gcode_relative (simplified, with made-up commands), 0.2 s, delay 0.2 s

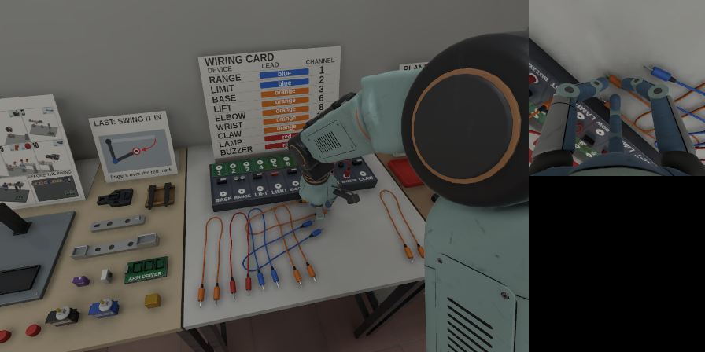R 451 -38 36, 7 -26 -96, -19 94 -27, 22, tips 0 -22 147, 15 7 147, -17 6 146. Base. Camera 63 194 598, 68 -13 -72, -19 -98 0

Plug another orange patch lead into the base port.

G91 G1 X-0.1 Y21.9 Z4.4 A-7.5 B-2.6 C6.8 S23.5
M100 (middle) -0.9 1.4 -0.4
